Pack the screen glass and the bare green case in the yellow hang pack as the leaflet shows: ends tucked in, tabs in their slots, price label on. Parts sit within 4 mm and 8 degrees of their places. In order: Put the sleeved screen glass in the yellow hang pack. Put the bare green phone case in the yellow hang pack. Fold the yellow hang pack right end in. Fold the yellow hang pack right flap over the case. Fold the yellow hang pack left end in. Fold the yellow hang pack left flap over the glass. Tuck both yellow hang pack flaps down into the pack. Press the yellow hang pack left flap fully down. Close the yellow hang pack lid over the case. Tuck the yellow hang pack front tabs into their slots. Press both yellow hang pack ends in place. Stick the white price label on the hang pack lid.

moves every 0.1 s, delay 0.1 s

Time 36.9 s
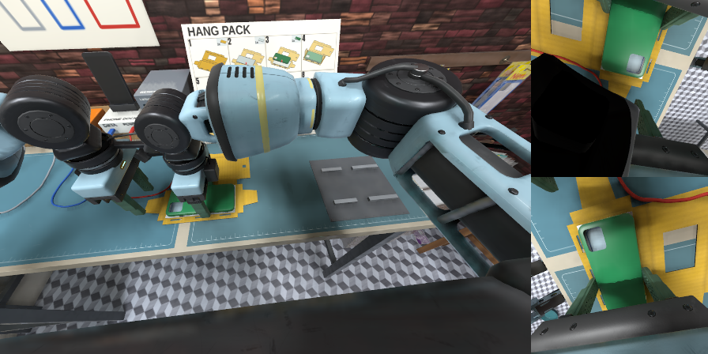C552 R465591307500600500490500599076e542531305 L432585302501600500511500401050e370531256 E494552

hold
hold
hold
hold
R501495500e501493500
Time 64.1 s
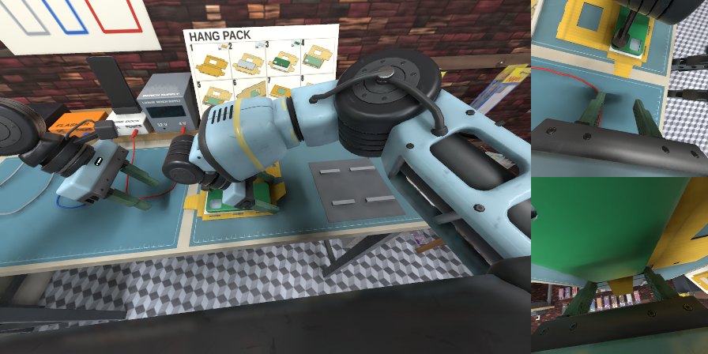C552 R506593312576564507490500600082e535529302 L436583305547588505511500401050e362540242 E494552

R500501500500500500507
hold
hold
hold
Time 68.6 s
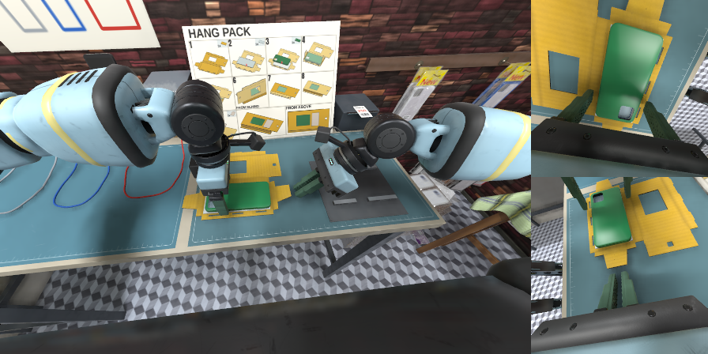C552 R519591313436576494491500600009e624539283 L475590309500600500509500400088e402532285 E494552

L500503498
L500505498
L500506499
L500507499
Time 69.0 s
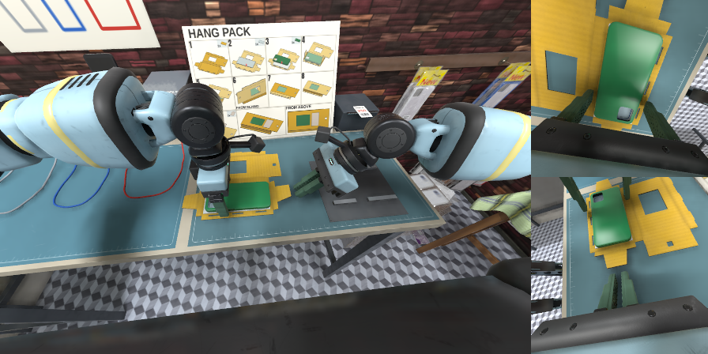C552 R519592313436576494491500600009e624539283 L476590309500600500509500400088e402533285 E494552

L500507500
L500506500
L500504500
hold
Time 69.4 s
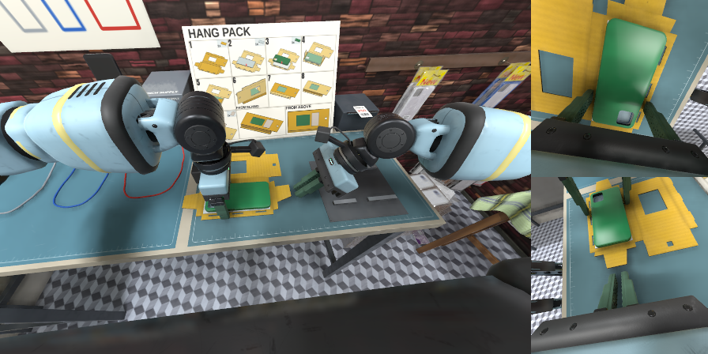C552 R519591313436577494491500600009e624539283 L476593308500600500509500400088e402534285 E494552

hold
R498501500
R495501500
R493501500
R492500499
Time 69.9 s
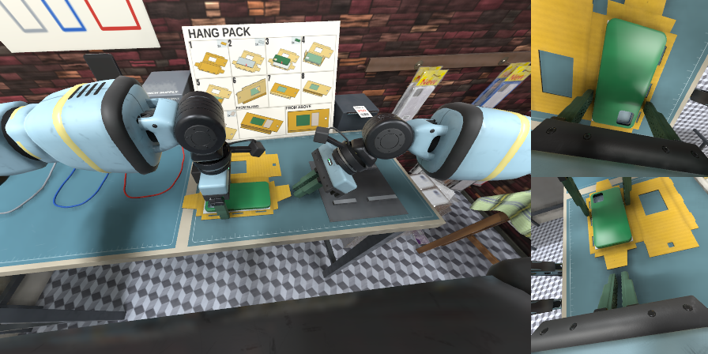C552 R518592313436577494491500600009e623539284 L475593309500600500509500400088e402534285 E494552

R490500499
R489500500
R490501500
R491501499
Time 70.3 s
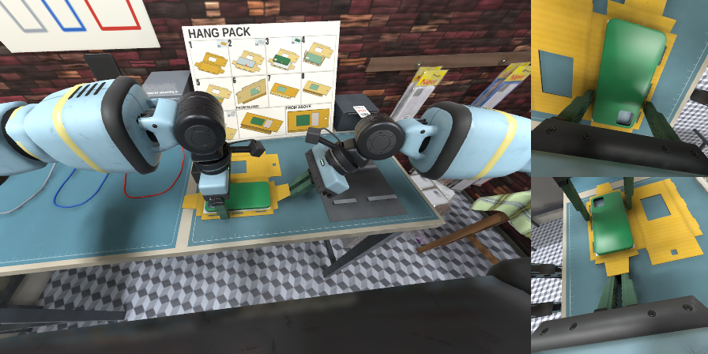C552 R514592312436577494491500600009e620539287 L475593309500600500509500400088e402534285 E494552

R493500500
R494500500
hold
R499500500
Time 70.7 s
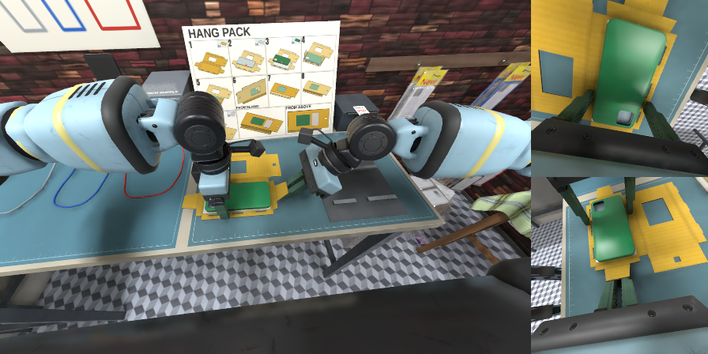C552 R511592312436577494491500600009e618540289 L475593308500600500509500400088e402534285 E494552

hold
hold
R498500500500500499500
R495500500500500498500
R493501500500500497500
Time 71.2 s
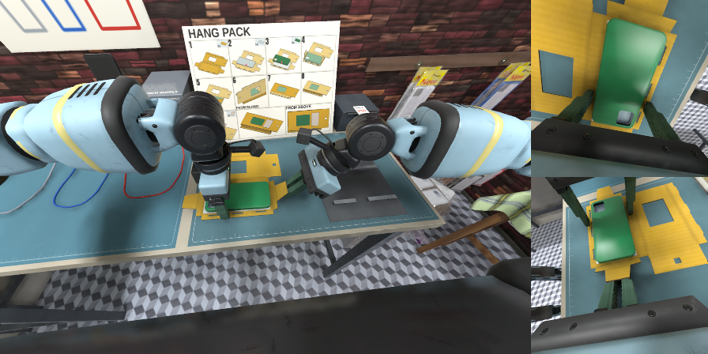C552 R511592312436577494491500600009e617539289 L475593309500600500509500400088e402534285 E494552

R493501499501500496500
R493501499501500495500
R491502499500500495500
R491504499500500495500e487492509
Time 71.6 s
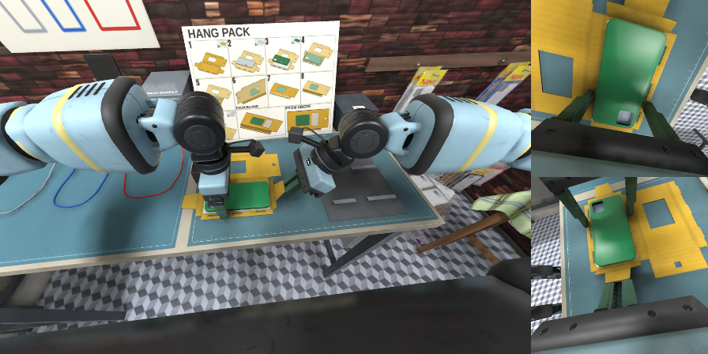C552 R508591312441580495491499600009e614537292 L475593309500600500509500400088e402534286 E494552

R493504499500500496500
R495503499 L500503500
R495503499500499499500
R495503499
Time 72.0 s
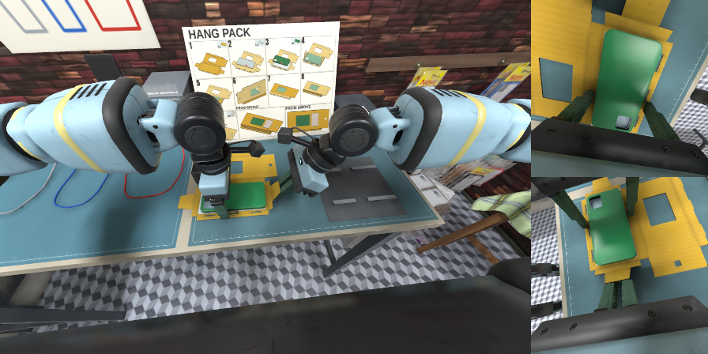C552 R507592312445584495491500600009e610535295 L475594309500600500509500400088e402534286 E494552

hold
hold
R496504499
hold
R499502499500500501500
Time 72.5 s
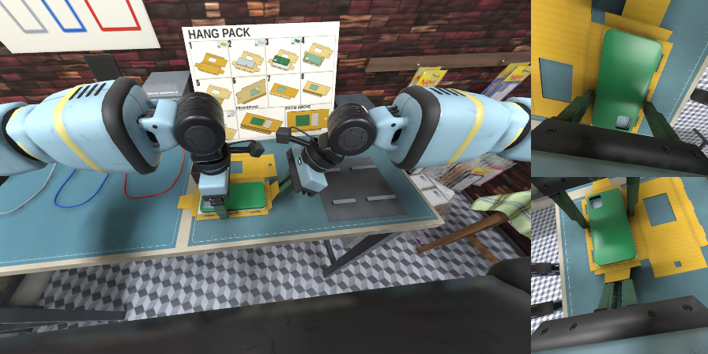C552 R506592312446584495491500600009e609535295 L475594309499600500509500400088e402534286 E494552

R502500499500500502500
R504498499499500503500
R503497500499500503500
R500497501500500503500
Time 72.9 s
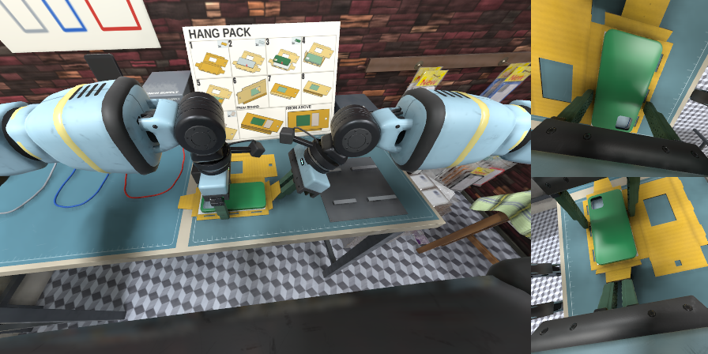C552 R507591311444583495491500600009e612535294 L475594309500600500509500400088e402534286 E494552

R497498500500500504500
R495498500500500504500
R494499500500500503500
R494500500
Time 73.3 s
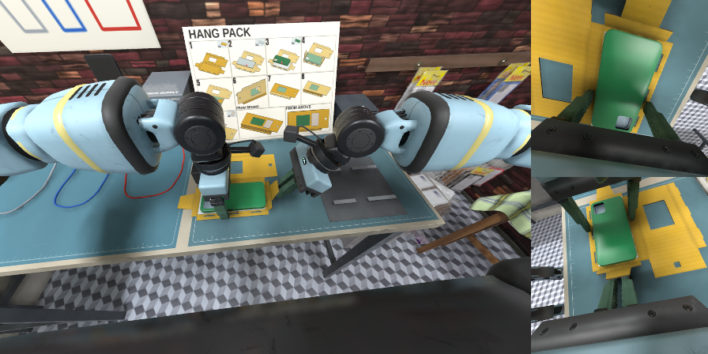C552 R506590311440580495491500600009e613537293 L475594309500600500509500400088e402534286 E494552

R495501500
R497500500
hold
R499500500
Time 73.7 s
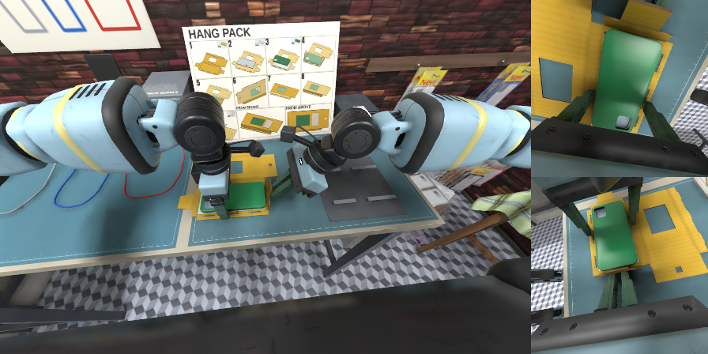C552 R504590311439579495491500600009e612537294 L475594309500600500509500400088e402534285 E494552

hold
hold
R498501500
R496501500
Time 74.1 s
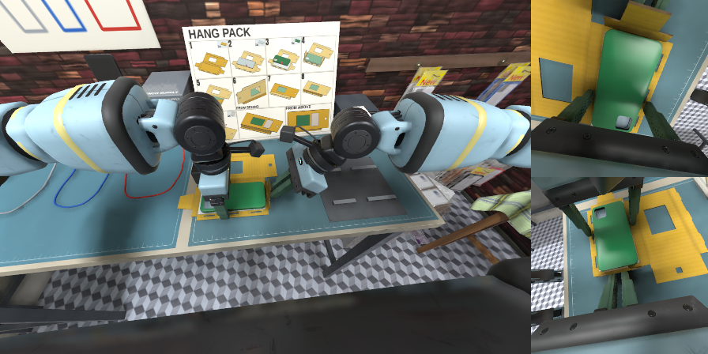C552 R504590311439579495491499600009e612537294 L475594309500600500509500400088e402534286 E494552

R495501500
R495502501
R495502501
R496502500
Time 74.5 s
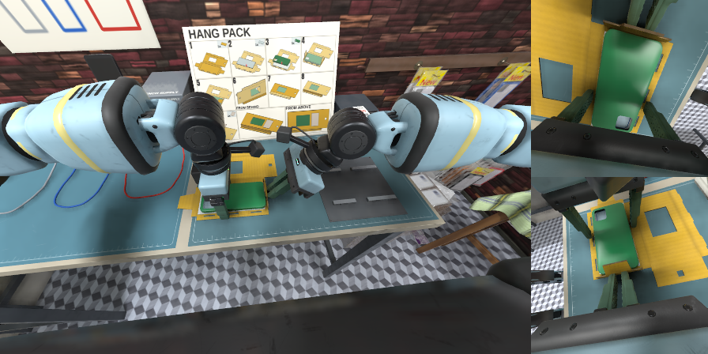C552 R502590311439579495491500600009e610537295 L475594309500600500509500400088e402534286 E494552

R498501500
hold
hold
hold
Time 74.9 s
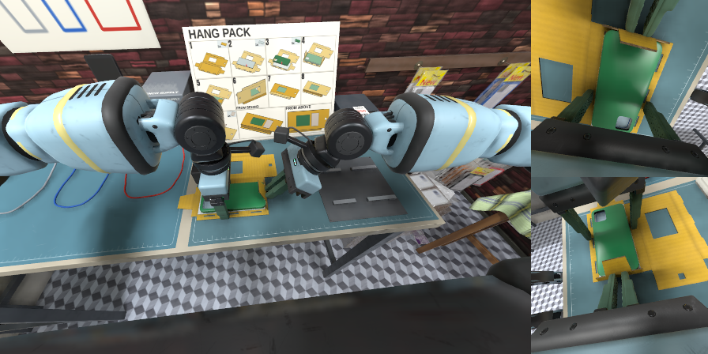C552 R501591311439579495491500600009e609537295 L475594309500600500509500400088e402534286 E494552

hold
R499501500
hold
R498502500
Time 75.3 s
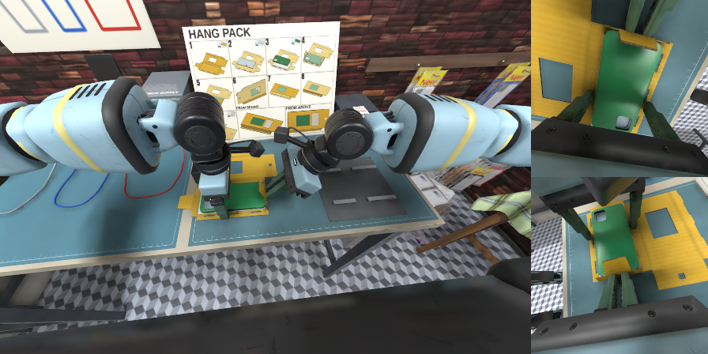C552 R501591311439579495491499600009e609537295 L475594309500600500509500400088e402534286 E494552

hold
hold
hold
R504500501
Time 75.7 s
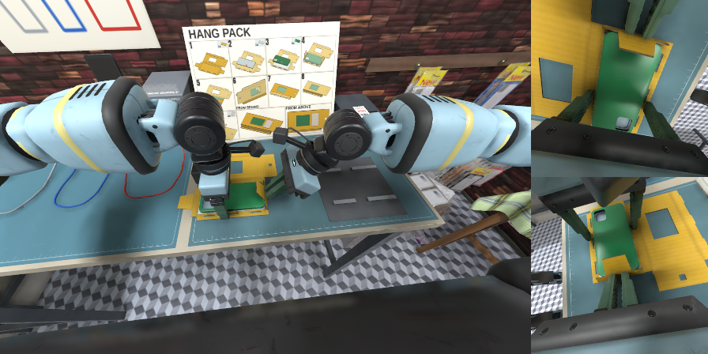C552 R501591311438579495491499600009e609538296 L475594309500600500509500400088e402534286 E494552

R508499501 L500502500
R513497502e509496494 L498499500
R516496503500500499500 L495495500
R517495502500500498500 L490494499e490495495
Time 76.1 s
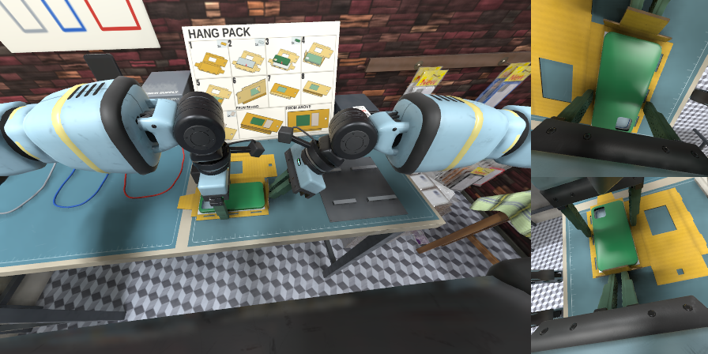C552 R504590311439579495491500600009e612536294 L475593308500600500509500400088e402534285 E494552

R516494502500500497500 L485496499
R516495501500500495500 L480500498
R516493502500500495500 L478499498
R516493502500500496500 L478499497
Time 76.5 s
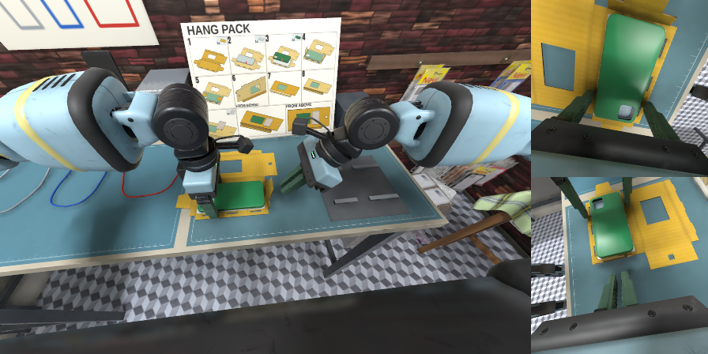C552 R512586312442582495491500600009e616533290 L469590307500600500509500400088e396532282 E494552

R516493501500500496500e507491493 L478499497
R514493501501500496500 L481500498
R512494501501500496500 L484502498
R510497500 L488505498
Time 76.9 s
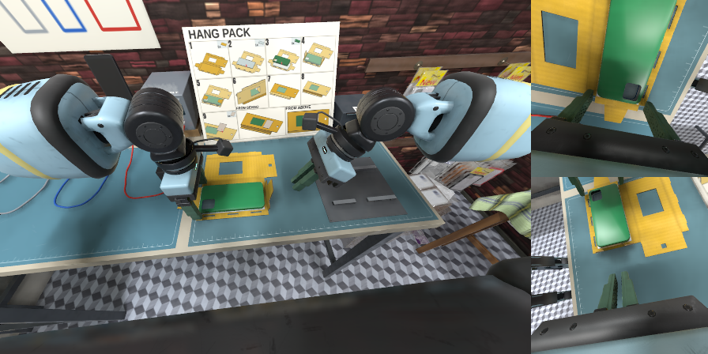C552 R518585313447585496491499600009e619532288 L460592307500600501509501400088e389533277 E494552

R507495501500500498500 L492503500
L496502500
hold
hold
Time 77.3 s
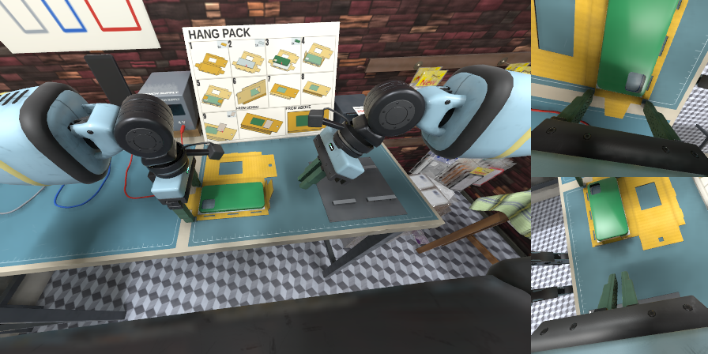C552 R521584313450587496491500600009e620531287 L456593306500600500509500400088e386534275 E494552

hold
L500501501
L500503501
L500504501
L499503502
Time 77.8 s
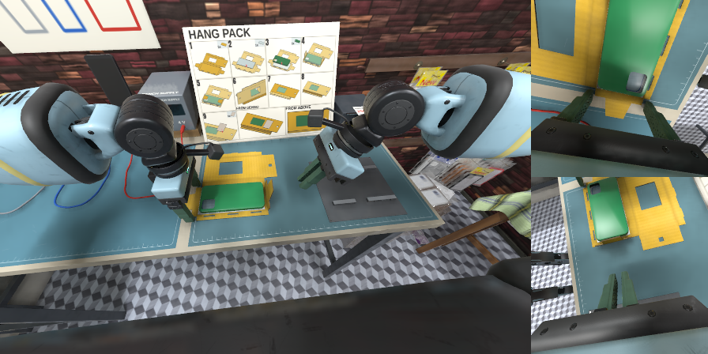C552 R521584313450587496491500600009e620531287 L456594307500600500509500400088e386534275 E494552

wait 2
L500501500
hold
L500501500500500500497
L500501500500500500497
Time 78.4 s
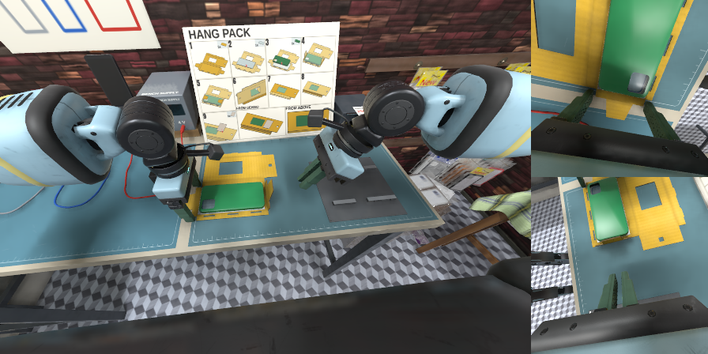C552 R521584313450587496491500600009e620531287 L456594307500600500509500400088e386535275 E494552

L500501500500500500497
L500501500500500500497
L500501500500500500497
L500501500500500500497
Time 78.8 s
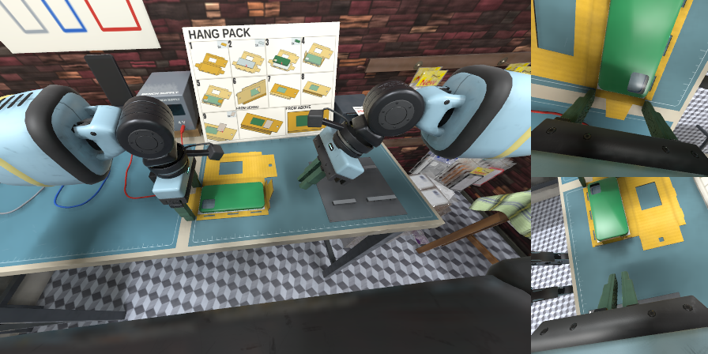C552 R521584313450587496491500600009e620531287 L456594307500600500509500400082e386535275 E494552

hold
L500501500500500500497
L500501500500500500497
L500501500500500500497
L500501500500500500497
L500501500500500500497
L500501500500500500497
L500501500500500500497
L500501500500500503497
L500500500500500506497
L500500500499500510497
L500499501499500513500
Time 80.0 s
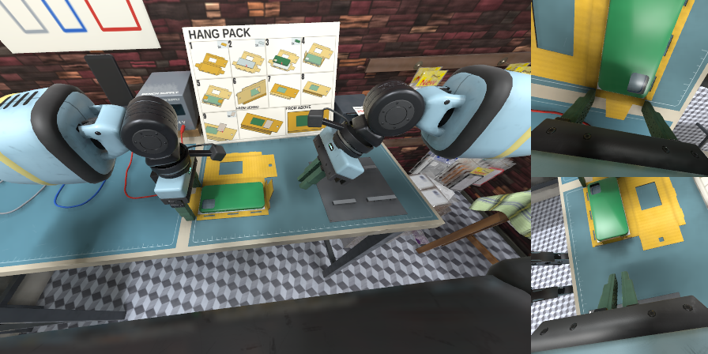C552 R521584313450587496491500600009e620531287 L456594307496600500509500400082e388534276 E494552

L501498501499500515500
L501498501499500516500
L500498500499500516500
L500498500499500516500
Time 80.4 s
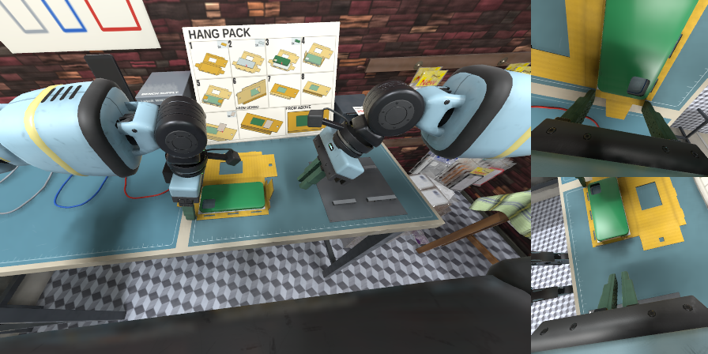C552 R521584313450587496491500600009e620531287 L456593307475597498509500400082e398531283 E494552

L501499500498500516500
L502499500498501516500
L502498500499501516500
L501498500499500516500
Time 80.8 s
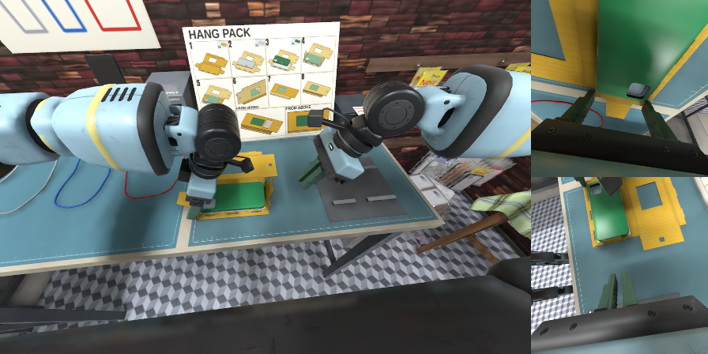C552 R521584313450587496491500600009e620531287 L456593307452588496509500400082e410529288 E494552

L501499500499500516500
L501499500498500516500
L501499500499500515500
L501499500499500514500
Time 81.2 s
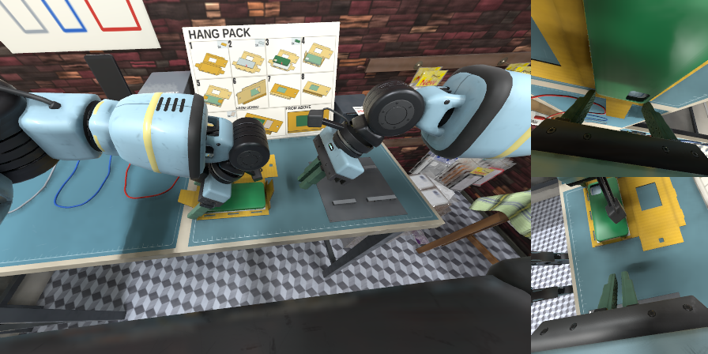C552 R521584313450587496491500600009e620531287 L456592307433574494509500400082e422530292 E494552

L501500500499500512500e555445493
L501500501499500509500e550451492
L500498501500499505506
hold
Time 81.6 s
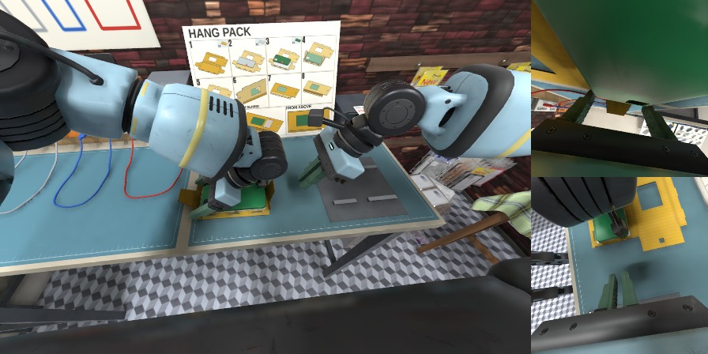C552 R521583313450587495491500600009e620531287 L457591307421561493509500400082e441515291 E494552

hold
hold
hold
hold
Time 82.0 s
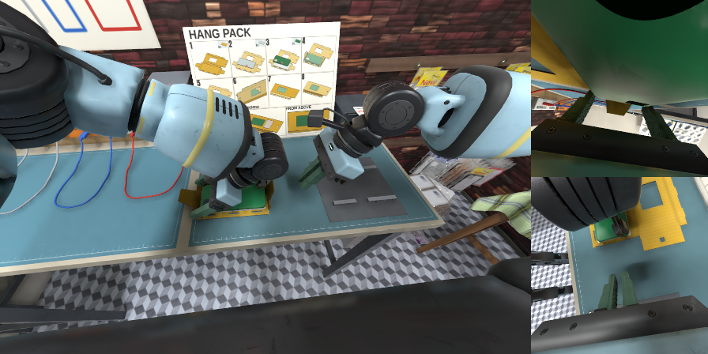C552 R521584313450587496491500600009e620531287 L457592307420559492510500400082e442515291 E494552

hold
L500500500500501500514
L500500500500500500507
hold
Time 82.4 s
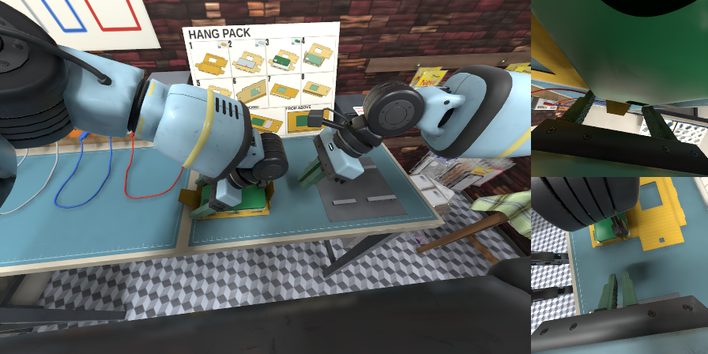C552 R521584313450587496491500600009e620531287 L457592307420559493509500400088e441515291 E494552

hold
hold
hold
L498500500501501496500
L495500500501501492500
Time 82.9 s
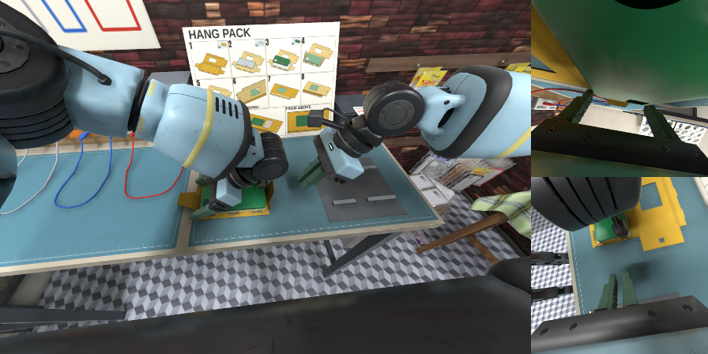C552 R521584313450587496491500600009e620531287 L457592307420560492509500400089e441515291 E494552

L492500500501500487500
L491500499501499484500
R500500500 L491500499501500483500e462489491
L491501499501500483500
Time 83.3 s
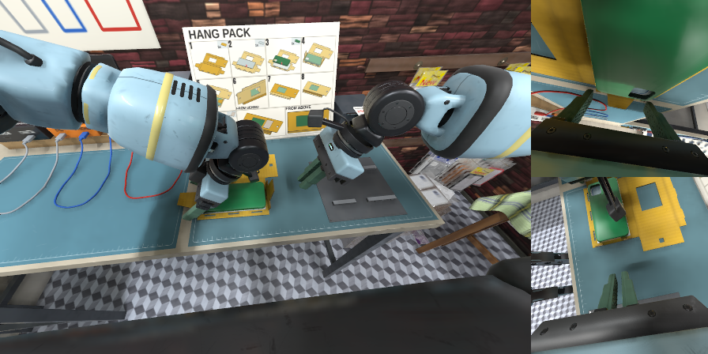C552 R521584313450587496491500600009e620531287 L453592307434575494509500400089e429512289 E494552

L492500499502500483500
L491500499502500483500
L491500498501500483500
L491500498501500482500
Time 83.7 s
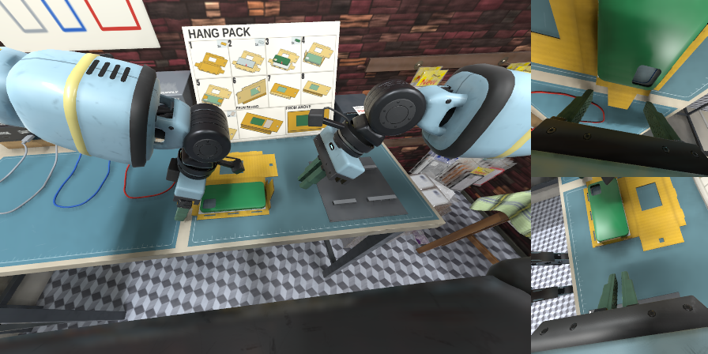C552 R521583313450587496491500600009e620531287 L450591307455589496509500400089e412509284 E494552

L491500499501500482500
L491500500501500483500e462505479
L491500500501500485500
L492500500501500487500
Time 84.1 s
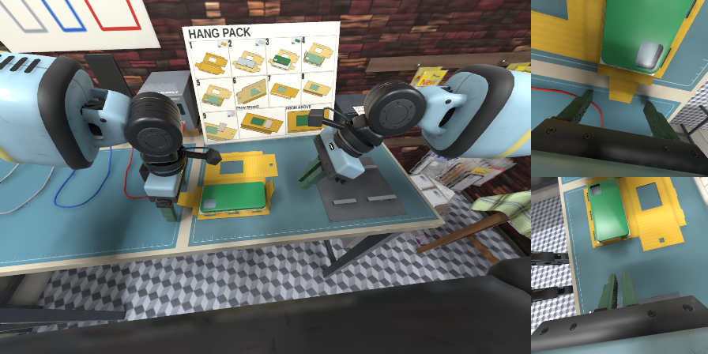C552 R521583313450587496491500600009e620531287 L446592306480598498509500400089e394511275 E494552

L494501500501500490500
L496500500501499493500
hold
hold
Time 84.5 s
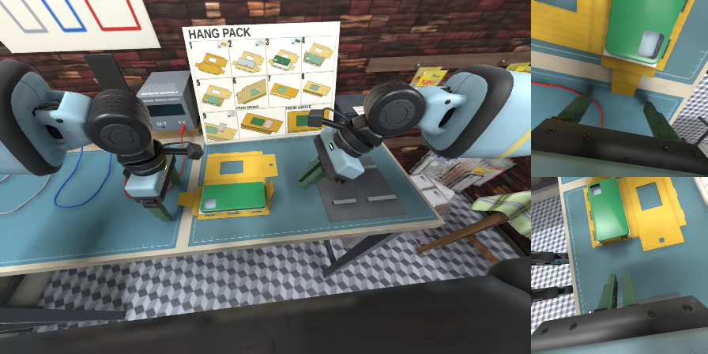C552 R521583313450587496491500600009e620531287 L443592306493600500510500400089e384515269 E494552

L500500500
hold
R499499500500500500540 L499500500500500499460
R497497500500500497540 L499501500500500497460
